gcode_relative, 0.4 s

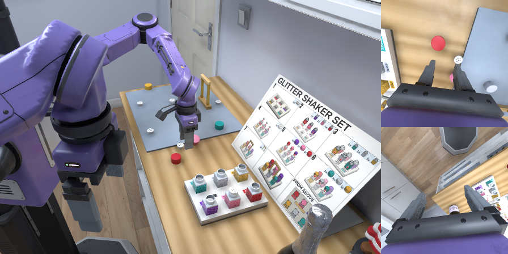R 334 -260 323, 0 0 -100, 0 100 0, 94. L 412 207 60, 1 -1 -100, -41 91 -1, 45. Base. Camera 490 -527 654, -7 81 -59, 100 9 1

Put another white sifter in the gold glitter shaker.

T2 G91 G1 X-11.0 Y13.6 Z-10.6
